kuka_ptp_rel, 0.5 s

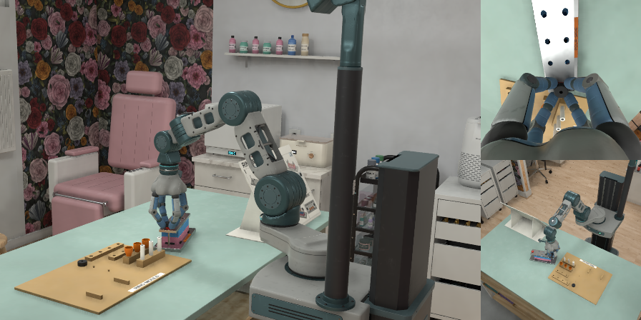R joints 28 -25 25 98 0 57 -156, 607 -103 942, 0 0 -100, -89 47 0, 25, tips 0 -22 158, 22 0 158, 0 22 158, -20 0 158. Torso joints 593. Base. Camera -502 1385 1522, 49 -85 -20, -86 -50 3

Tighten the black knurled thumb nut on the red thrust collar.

PTP_REL {A1 -7.11, A2 10.05, A3 -1.24, A4 2.02, A5 -0.17, A6 -0.77, A7 55.53}
GRIP(6.6)
SET_thumb({thumb_x 0.0, thumb_y 14.2, thumb_z -7.1})
SET_index({index_x -18.7, index_y 0.0, index_z -10.9})
SET_middle({middle_x 0.0, middle_y -19.0, middle_z -11.1})
SET_ring({ring_x 17.4, ring_y 0.0, ring_z -11.2})
